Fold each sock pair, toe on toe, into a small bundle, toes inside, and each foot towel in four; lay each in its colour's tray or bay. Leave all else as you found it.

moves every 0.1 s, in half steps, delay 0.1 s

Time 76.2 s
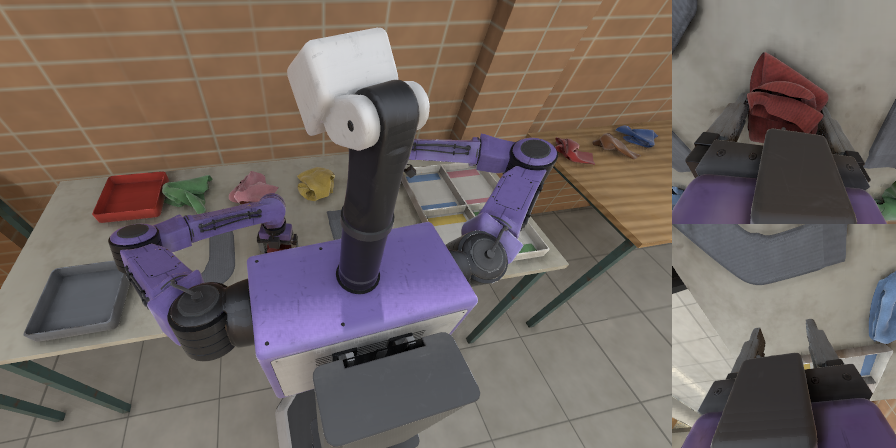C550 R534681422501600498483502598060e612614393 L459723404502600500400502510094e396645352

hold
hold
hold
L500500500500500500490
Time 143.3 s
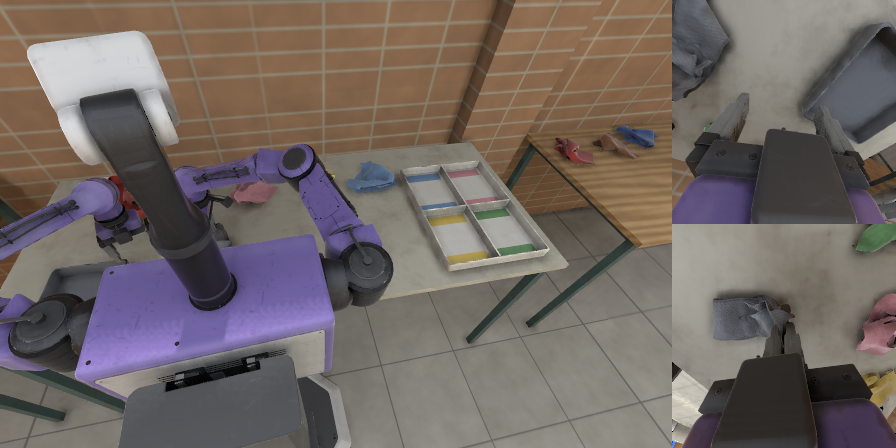C550 R404702413501600507489493599008e483621393 L364691383501600501413501450094e323630309

R506502452515506500500
R504500453513506501500
R505502455513506501500
R505508455513504501500
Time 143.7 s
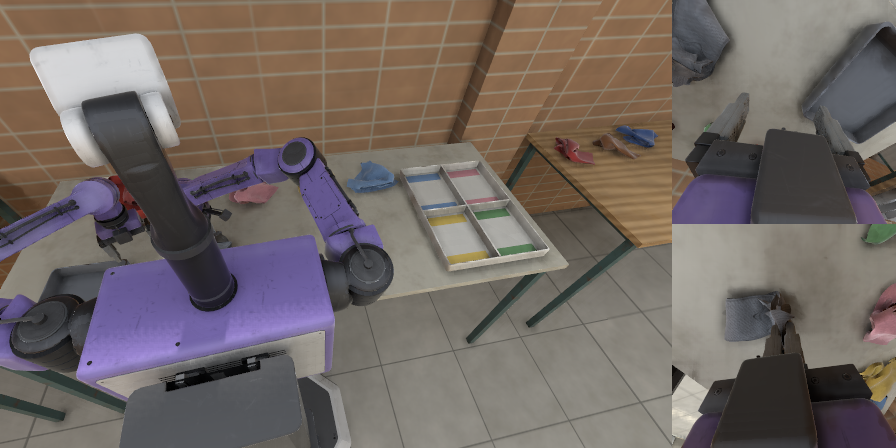C550 R405702405500599517492484598008e483616392 L364691383501600501413501450094e323630309

R505516455513504501500
R508526456513504501500e480492489
R507532458513504501500
R506538463513504501500
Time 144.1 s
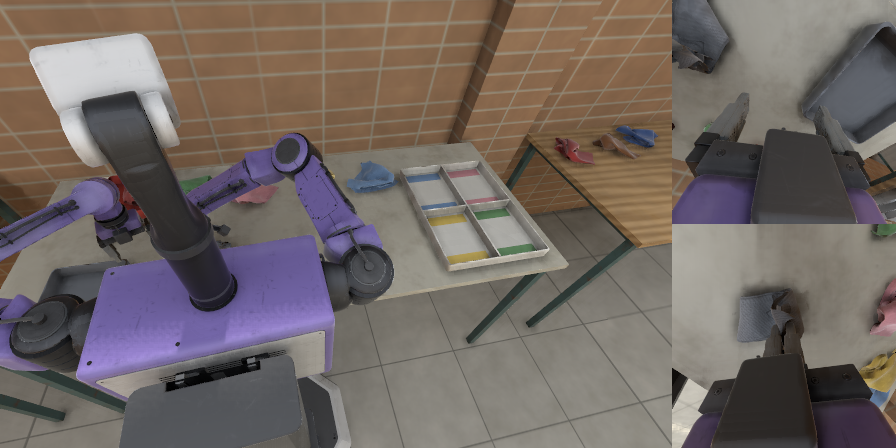C550 R406705396500597526495474597008e480613389 L364691383501600501413501450094e323630309

R503540466513502501500
R502536473
R502532480e488522498
R502528484e499532507
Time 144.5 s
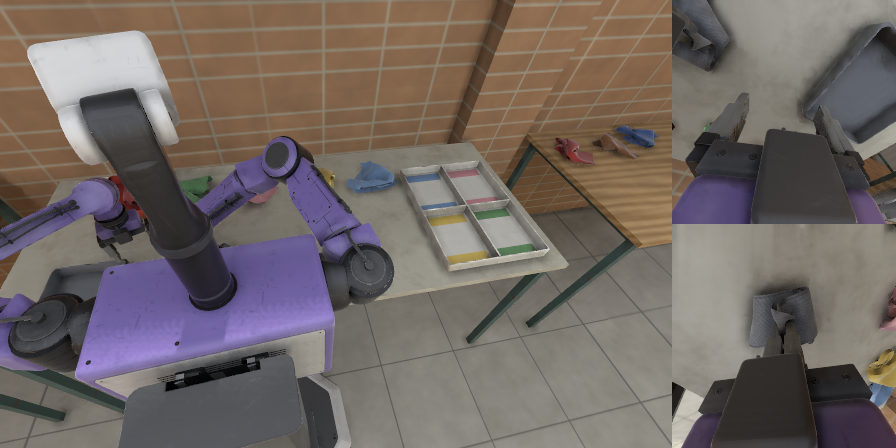C550 R407712390500595532497468595008e475614387 L364691383501600501413501450094e323630309

R502524488e502536510
R501516493
hold
R499502498
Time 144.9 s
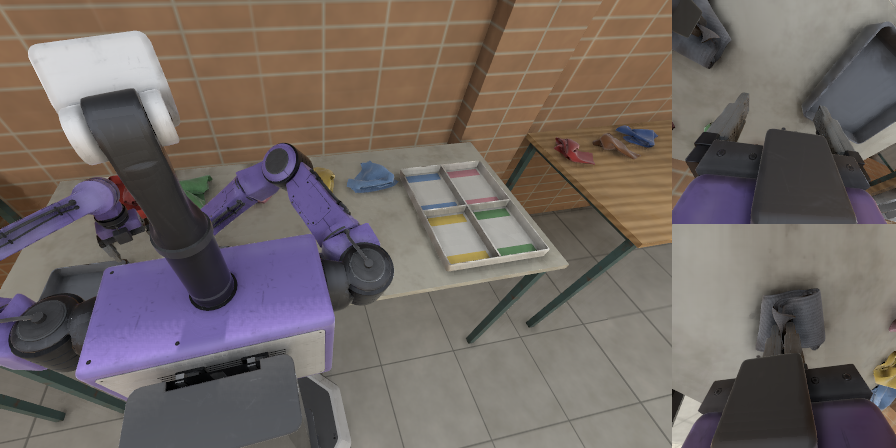C550 R407715388500595532497468595008e475618388 L364691383501600501413501450094e323630309

hold
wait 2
R504500498
R507500497
R509498496
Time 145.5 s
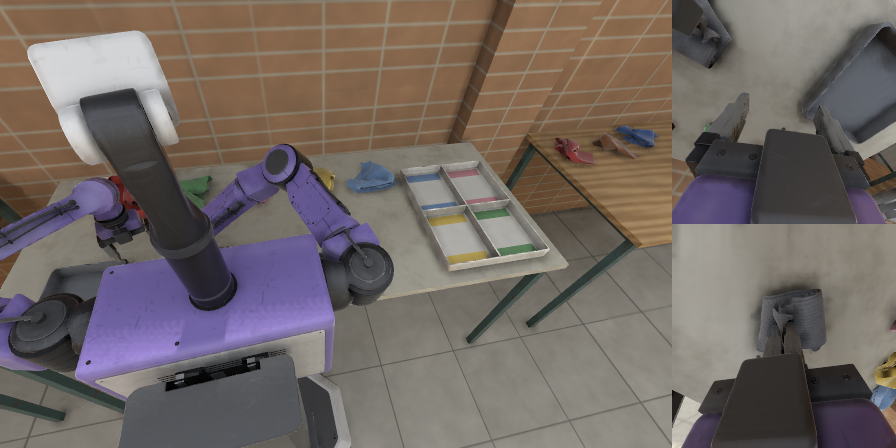C550 R407716388500595532497468595008e475618388 L364691383501600501413501450094e323630309

R509498496500500500506
hold
R504498500500502500514
R502496499
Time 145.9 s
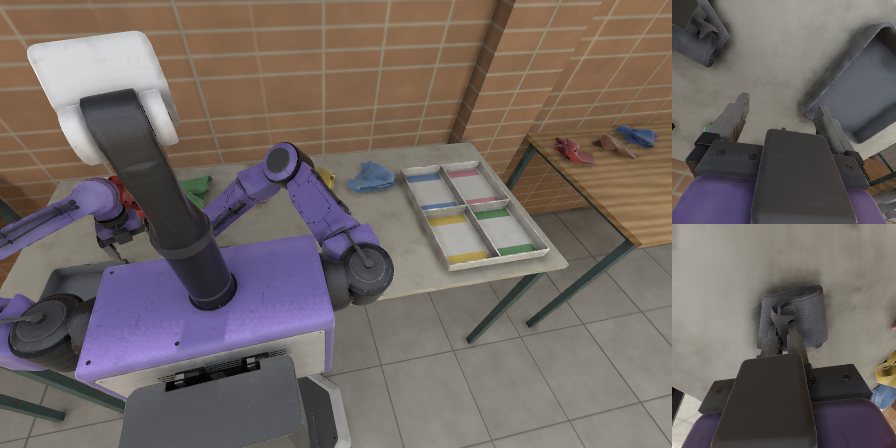C550 R408715387500595532497468595014e476617388 L364691383501600501413501450094e323630309

R501492497500500500504
R501482493
R503472490500500500504
R502458488
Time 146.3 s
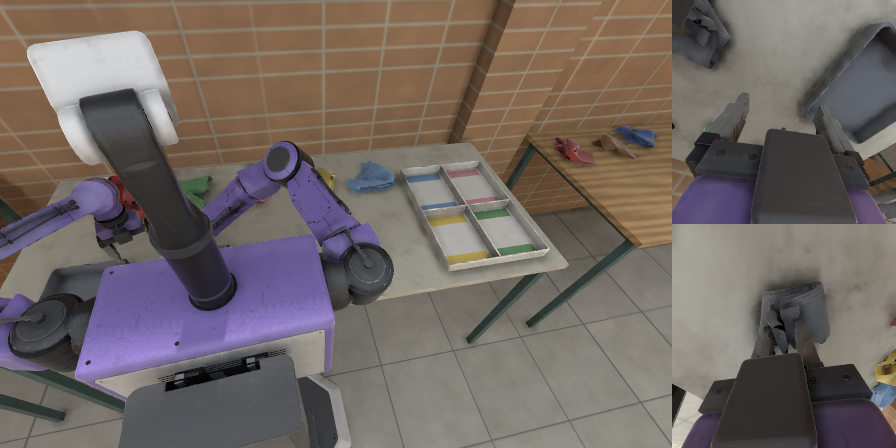C550 R408714387500595532497468595032e476616388 L364691383501600501413501450094e323630309

R503448492500500500504e515468500
R513448499494498500500e533474512
R525450509487496499503e552478522
R548454521480494498500e576484532
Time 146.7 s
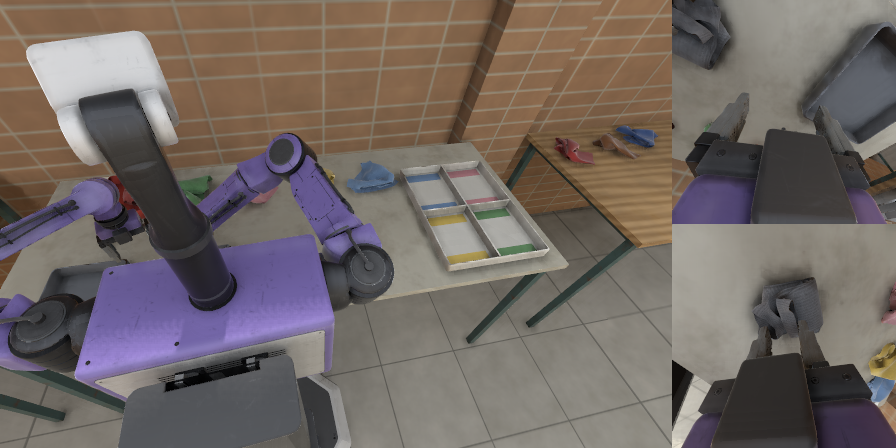C550 R409706386500595532497468595040e479611389 L364691383501600501413501450094e323630309

R567456531478494498504e594484535
R585458539478496498500e611486534
R595462541478496498503e620490529
R600468543477494497500e621498522
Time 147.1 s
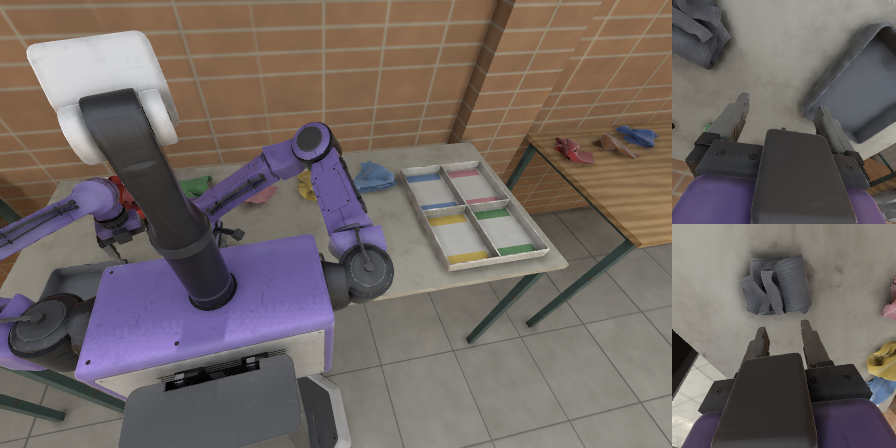C550 R419698390499598520493480598047e494608394 L364691383501600501413501450094e323630309

R599470541480496498503e617500512
R602472543484504498500e614498503
R604474542488512498500e612494493
R607476540491518499500e611494485
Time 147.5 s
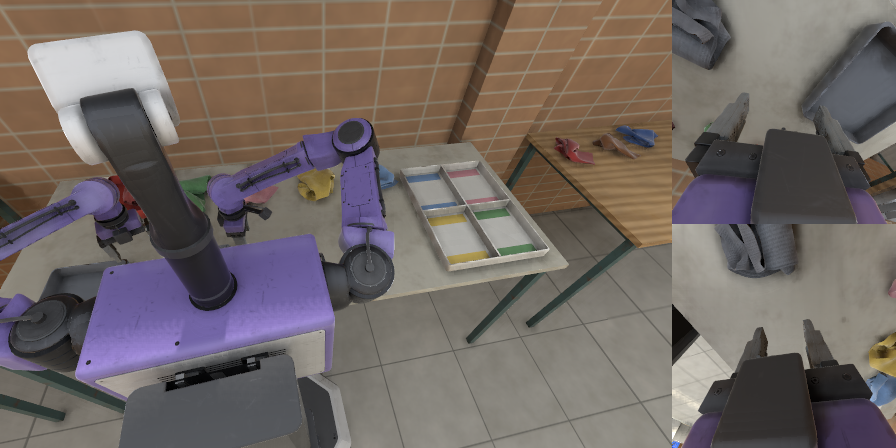C550 R437692398500600508492492599053e516607397 L364691383501600501413501450094e323630309

R611480539491520499505e610500479
R608484538491520499500
R602488534491520499500
R590490530493520499500
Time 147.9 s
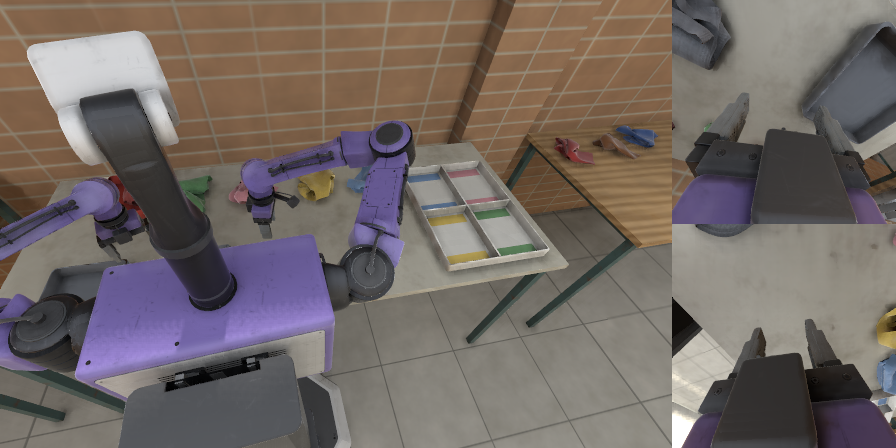C550 R455688405500600503503497600058e535607394 L364691383501600501413501450094e323630309

R574490523493520499500
R547494515
R523496508497508499505
R507500501499502498500
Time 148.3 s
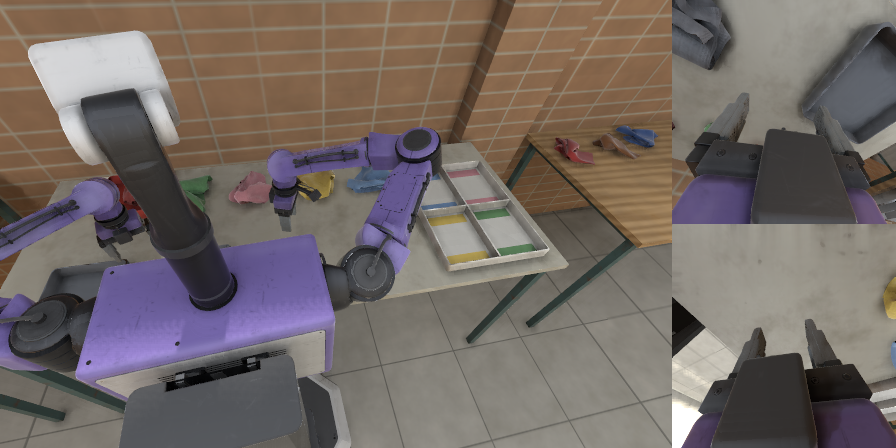C550 R469687409500600498514502599058e547607389 L364691383501600501413501450094e323630309

R501500502499500498497
R500500500e501506502
hold
hold
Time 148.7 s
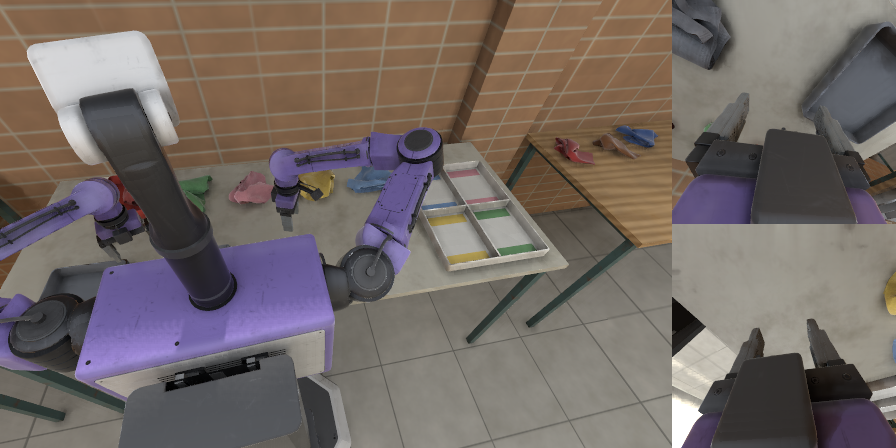C550 R469687410500600498514502599063e547607389 L364691383501600501413501450094e323630309

hold
hold
hold
hold
L524502505500508500500
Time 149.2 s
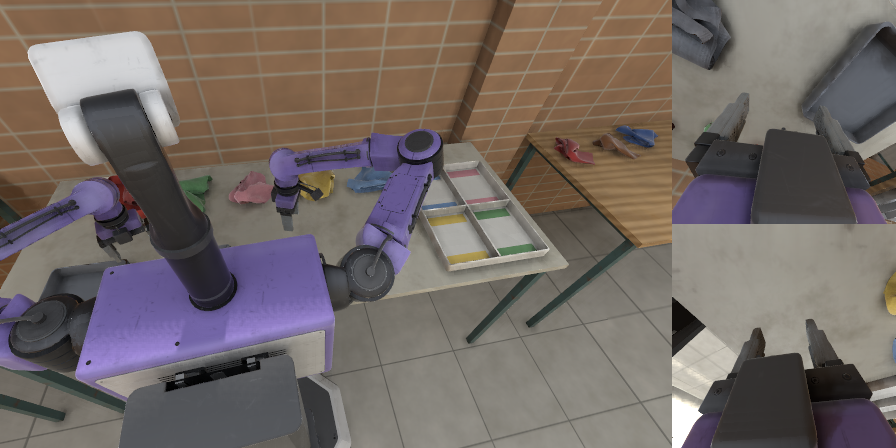C550 R469687410500600498514502599060e548608389 L364691383501600501413501450094e323630309

Re498500501 L550504512500516500500e507508538
L575506519500522500500
L587508523500522500500
L592510525500522500500
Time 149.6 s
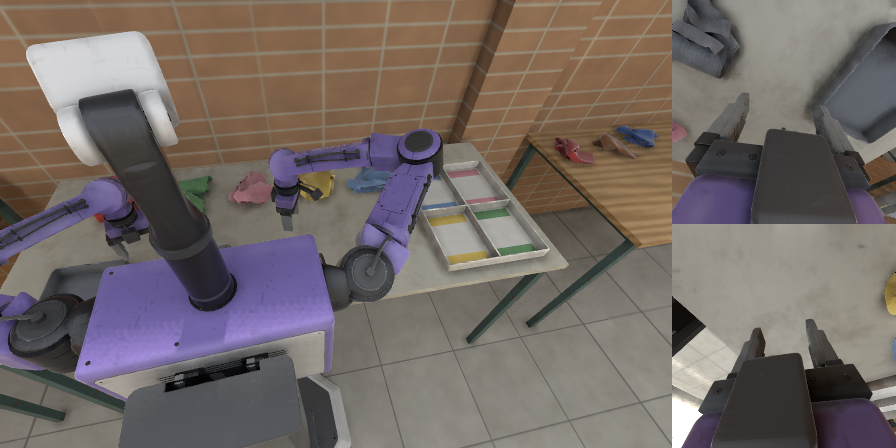C550 R469687410501600498514502599060e548608389 L371692384501600501410501457094e324631315

L593510522500522500500
L587510523500522500500e531510576
L582510520500522500500
L577518518499520498500
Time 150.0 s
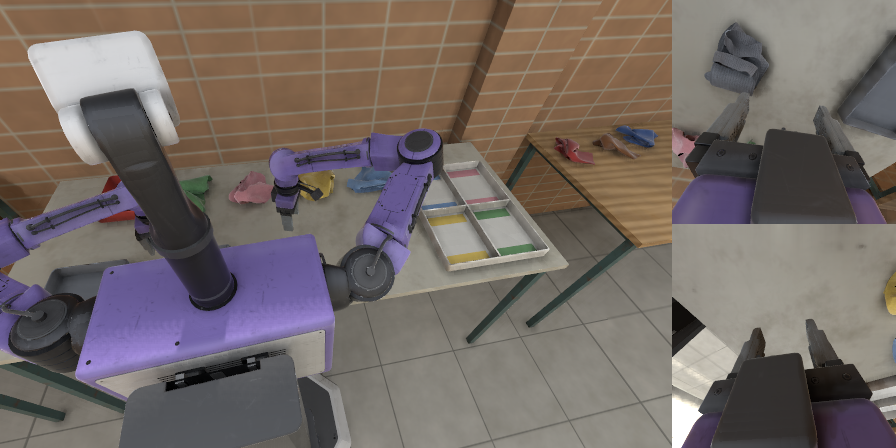C550 R470687410501600498514502599060e548608389 L387694389500600500405500469094e328631329

L573524515501518497500
L571534514502516499500
L566540514502516499500
L555544512502516499500e531532539
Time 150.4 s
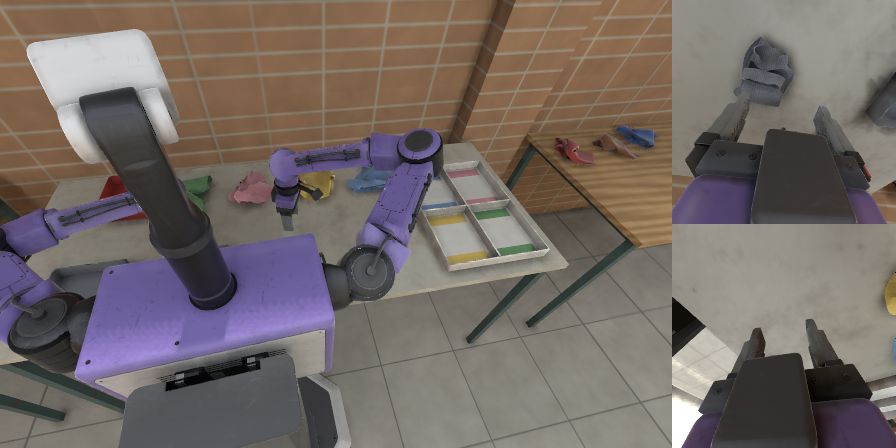C550 R469687410501600498514502599060e548608389 L402699392500600500402500482094e336634342

L540546507500516500500
L523550503
L511554500
L504558498
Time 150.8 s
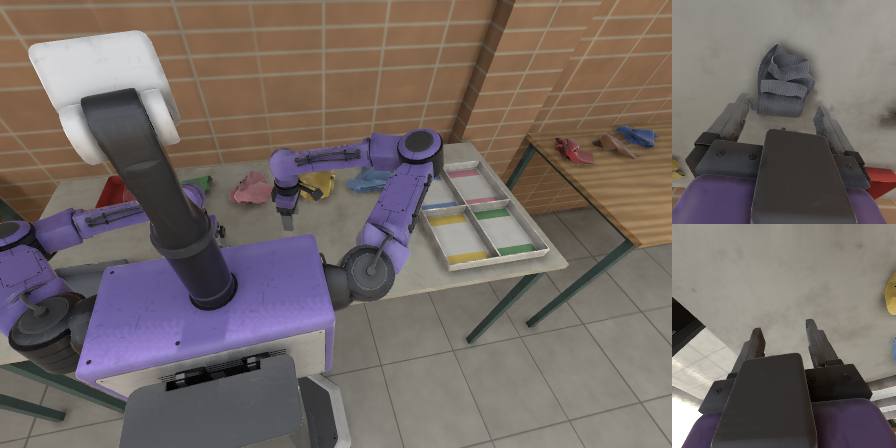C550 R470687410500600498514502599060e548608389 L408706393500600500401500489094e339639346

L503558497
L502552499
L501548502e506530498
L499538503
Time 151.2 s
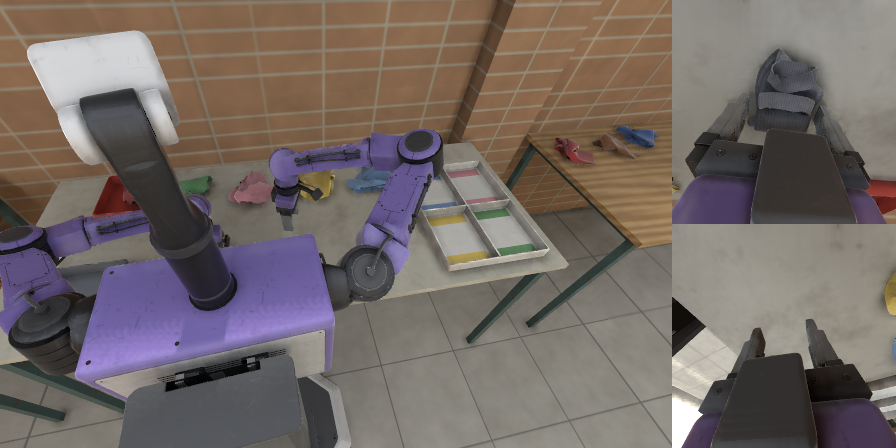C550 R469687410500600498514502599060e548608389 L409716393500600500401500490094e341643347

L499528498
L499518498
L499512498
hold
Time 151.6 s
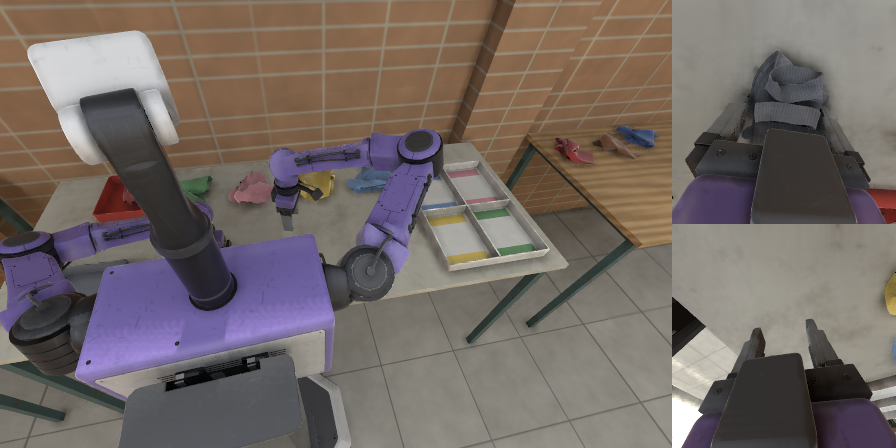C550 R469687410500600498514502599060e548608389 L409722393500600500401500490094e342647346

L500504500
hold
L500502500502500499490
hold
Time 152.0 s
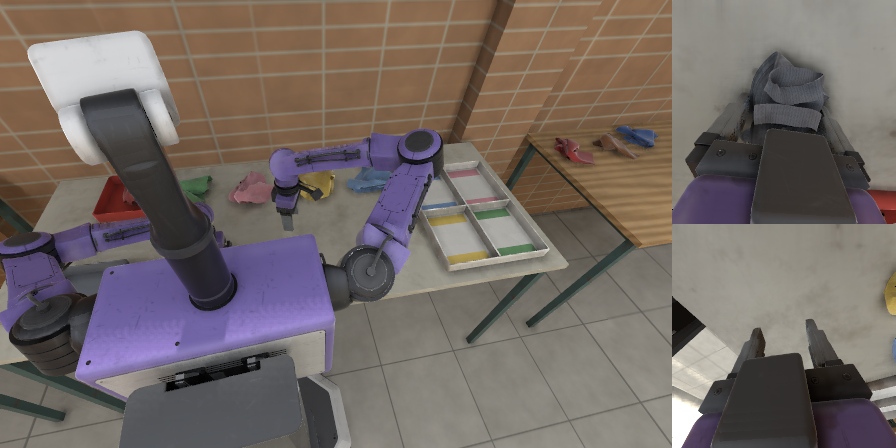C550 R470687410500600498514502599060e548608389 L408722393500600500401500490093e342647346

hold
L500502500499500498500
L500502500499500498490
L500502500499500498490
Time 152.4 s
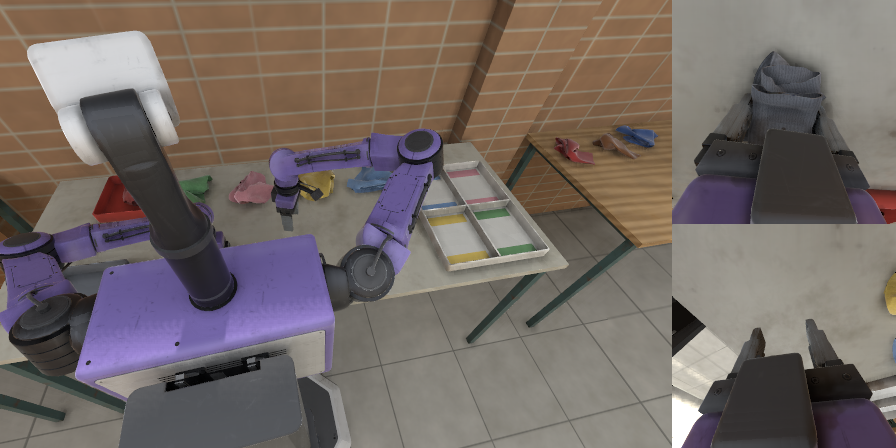C550 R470687410500600498514502599060e548608389 L408722393500600500401500490075e342647346

hold
L500502500500500500490
L500502500500500500490
L500502500500500500490
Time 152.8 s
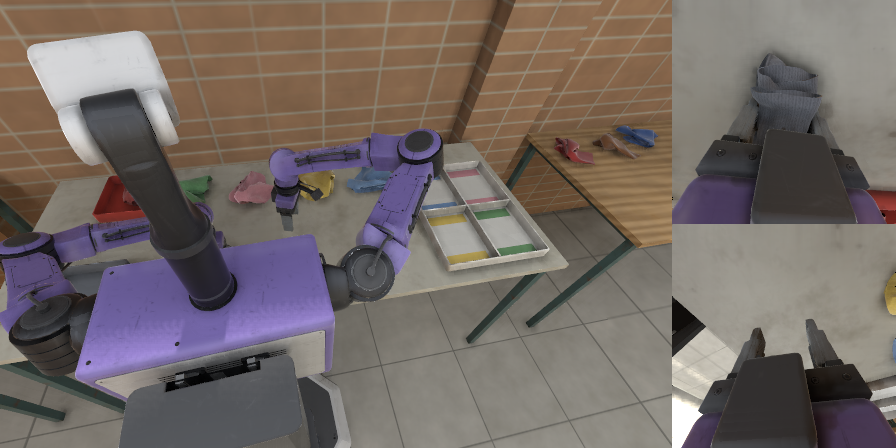C550 R470687410500600498514502599060e548608389 L408722393500600500400500490065e342647346

L500502500501500497490
L500502500501500497492
hold
hold
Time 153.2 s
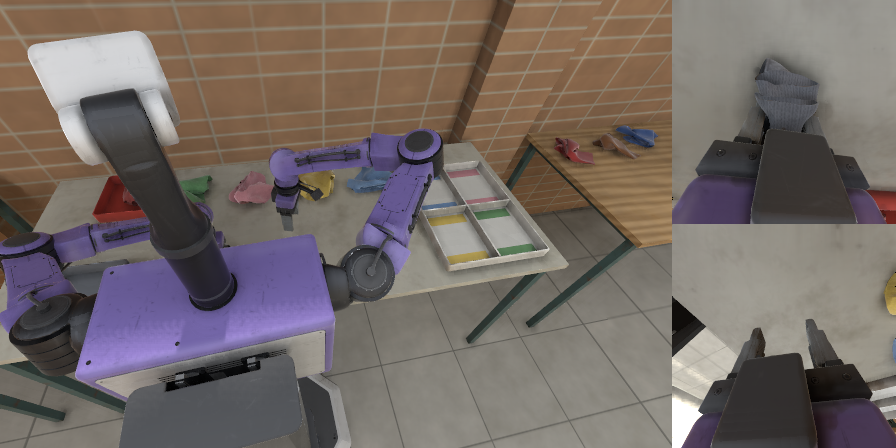C550 R470687410500600498514502599060e548608389 L408722393501600500400501490047e341647346

hold
L500500500500500500490
L500500500500500500490
hold
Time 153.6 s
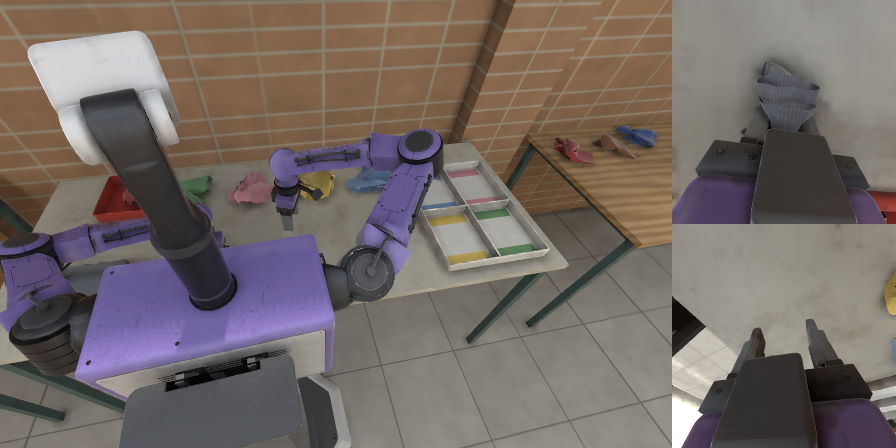C550 R470687410500600498514502599060e548608389 L408722393501600500400501490038e341647346

hold
L500500500500500500490
L500500500500500500490
hold
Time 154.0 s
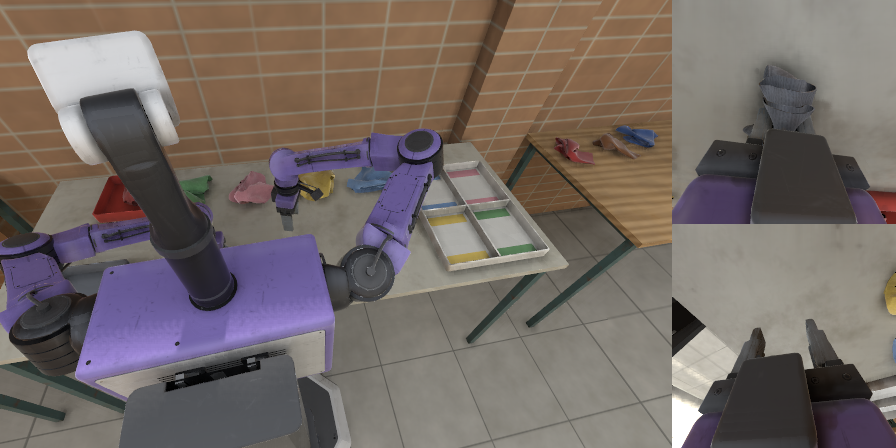C550 R470687410500600498514502599060e548608389 L408722393501600500400501490029e341647346

L500502500
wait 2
L500500500500500500505
hold
L500500500500500500497
hold
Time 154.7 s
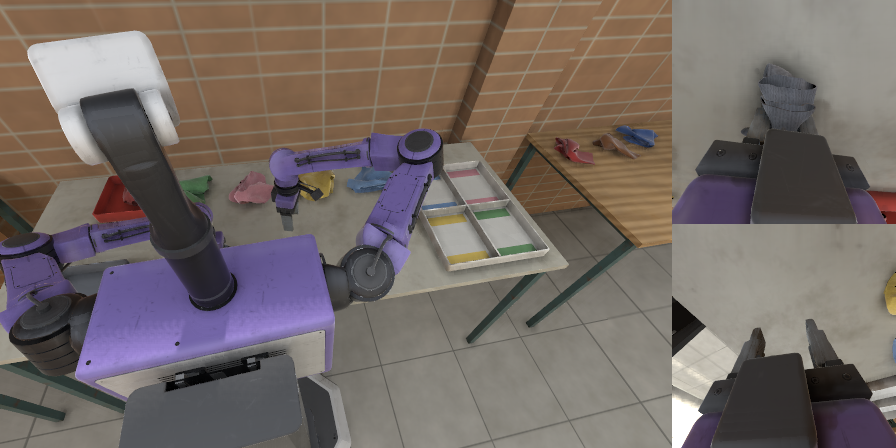C550 R470687410500600498514502599060e548608389 L408722393501600500400501490032e341647346

L500500500501500502497
hold
hold
hold
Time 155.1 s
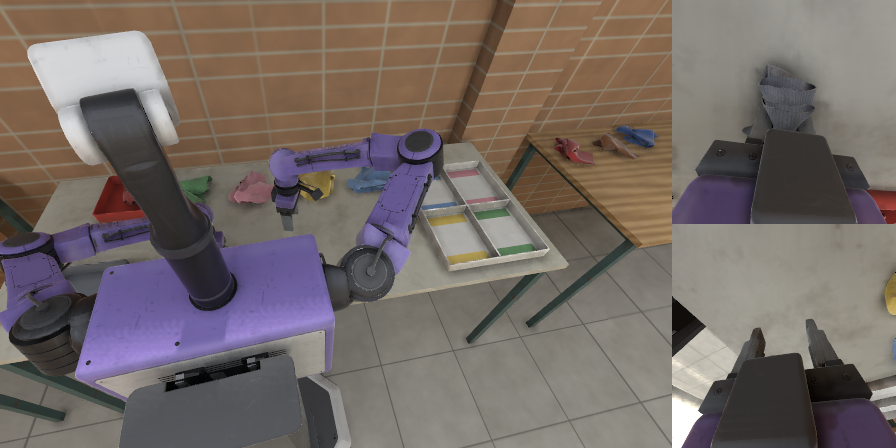C550 R470687410500600498514502599060e548608389 L408722393501600501400501490030e341647346

L496484500
L493464499
L488444498500500500504e486472493
L490434497e485472491
L486434497500500500497
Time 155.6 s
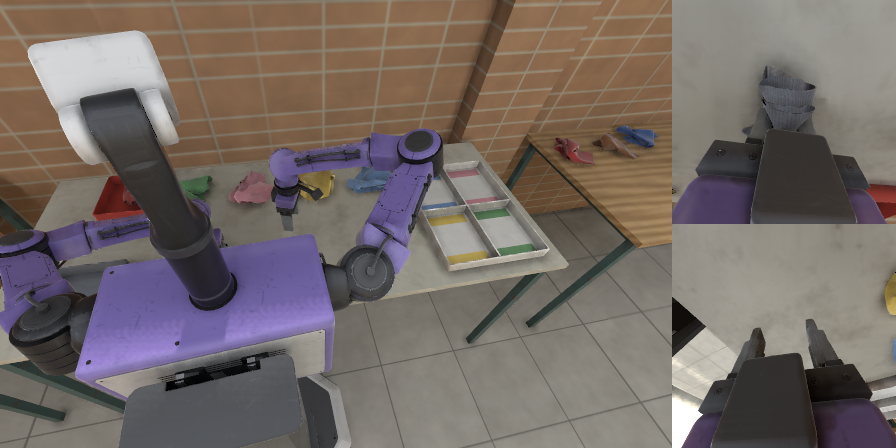C550 R469687410500600498514502599060e548608389 L407717393501600501401501490035e340644346

L482440494
L470450491497498499497
L453460487498496501500
L431466481
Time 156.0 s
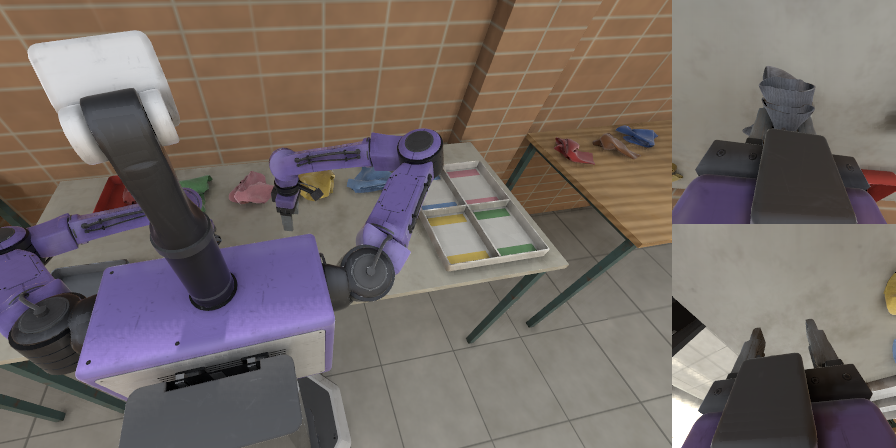C550 R470687410500600498514502599060e548608389 L404707392501600501401501490030e337639343

L411470474500496500500e453486422
L393474466500496500500e449492402
L382478460498494501500
L378480455498494501504
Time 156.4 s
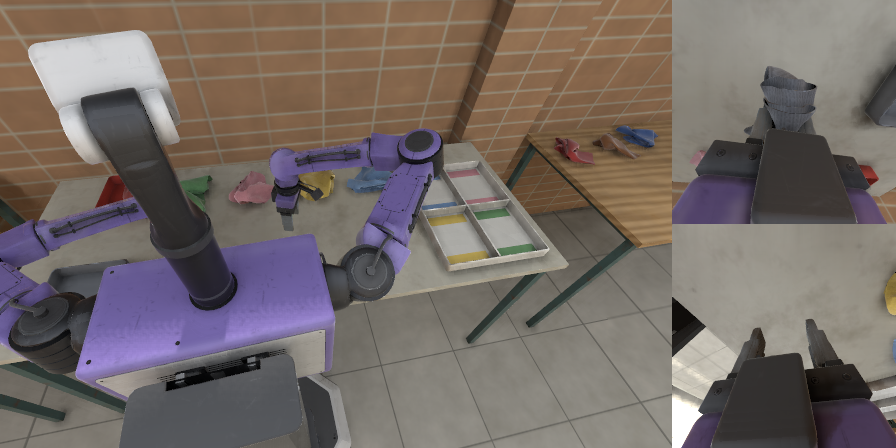C550 R470687410500600498514502599060e548608389 L388700387501600501401501487030e327635325

L377482453
L378484455500496500500
L382488455500496500496
L386496454498494501500
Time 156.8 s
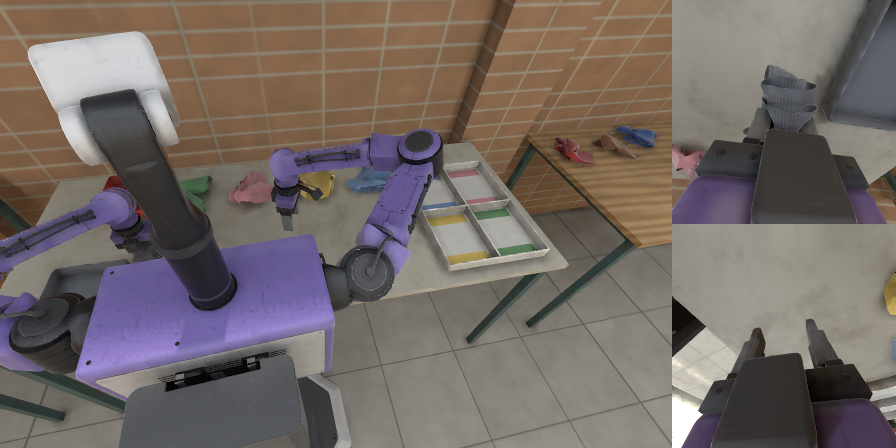C550 R470687410500600498514502599060e548608389 L366697379501600501401501484034e322632305

L390504452498494501500
L387512451498494501500
L385516452
L391520452501494502500
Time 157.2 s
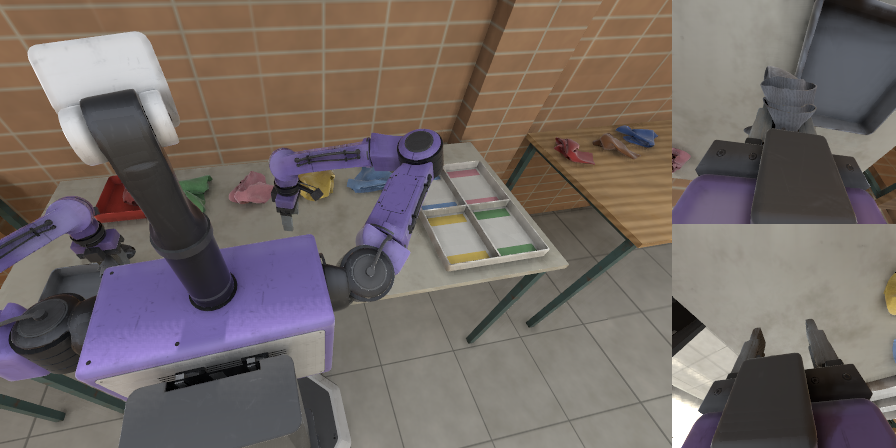C550 R469687410500600498514502599060e548608389 L349698372501600500402501481031e322631293

L401522454501494502504
L418522458501494502500
L435518468498494501495
L459512480
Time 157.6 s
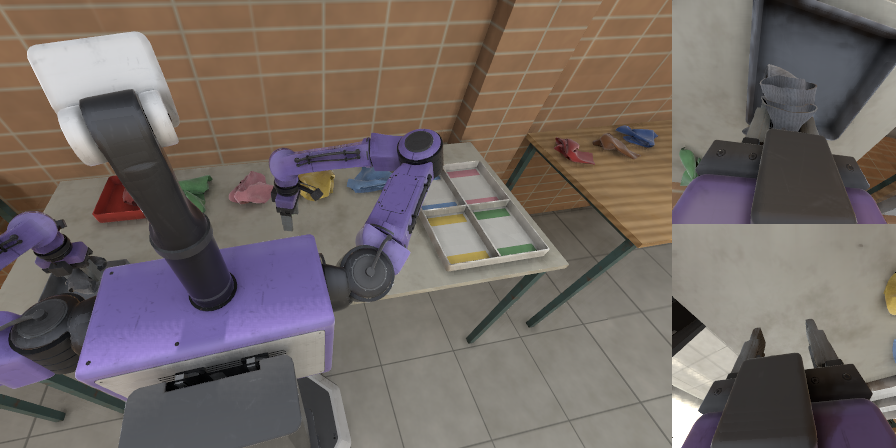C550 R469687410500600498514502599060e548608389 L331701364501600501402501478035e324631281

hold
hold
L500500500
hold
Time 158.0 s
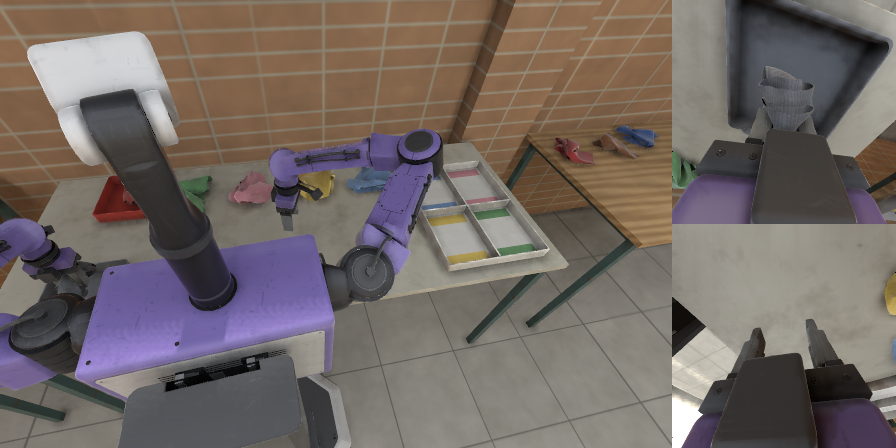C550 R469687410500600498514502599060e548608389 L326703361501600500403501476031e325631279

L500500500500500500504
hold
L500500500500500500495
hold
hold
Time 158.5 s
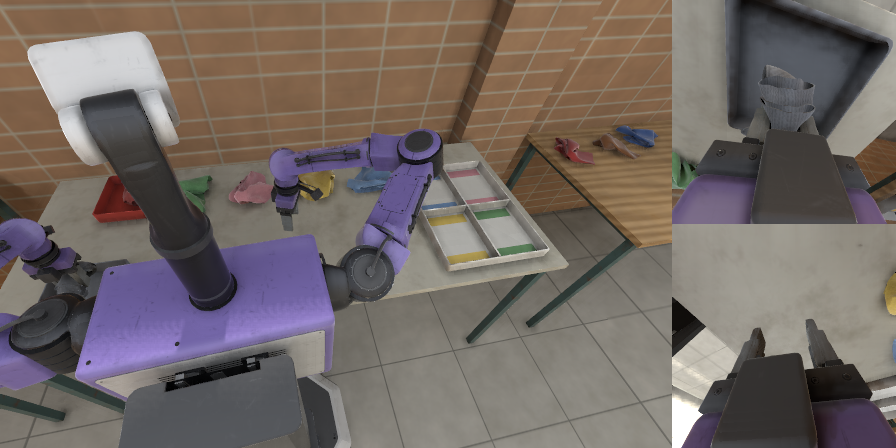C550 R469687410500600498514502599060e548608389 L326703361501600500403501476030e325631279

hold
L499516498
L497532497
L496550495500500500504
L495558493
